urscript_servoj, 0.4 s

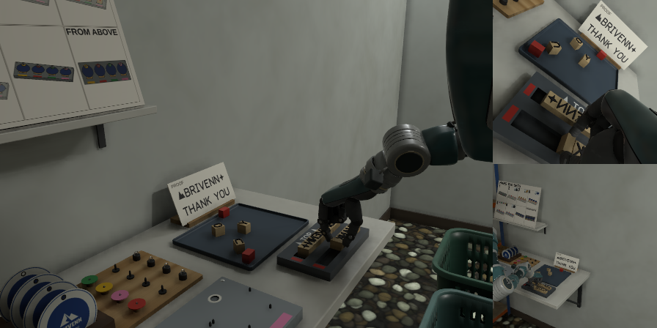R joints -49 42 14 130 17 -46 33, 297 -316 39, 3 -1 -100, 99 -10 3, 10, tips 15 29 124, 16 63 125, 7 45 63, -10 43 56, -22 42 51. Torso joints 779. Base. Camera 87 390 412, 49 -83 -29, -87 -50 -3
servoj([-0.8598, 0.7340, 0.2419, 2.2686, 0.2982, -0.7987, 0.5705])
rq_move(229)
set_thumb([0.015, 0.029, 0.124])
set_index([0.016, 0.063, 0.125])
set_middle([0.007, 0.045, 0.063])
set_ring([-0.010, 0.043, 0.056])
set_little([-0.022, 0.042, 0.051])
set_torso([0.779])
set_base([0.000, 0.000, 0.0000])

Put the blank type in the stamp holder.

servoj([-0.8567, 0.7308, 0.2356, 2.2569, 0.2947, -0.7875, 0.5671])
rq_move(255)
set_thumb([0.016, 0.038, 0.122])
set_index([0.017, 0.053, 0.122])
set_ring([-0.011, 0.042, 0.056])
set_little([-0.021, 0.042, 0.051])
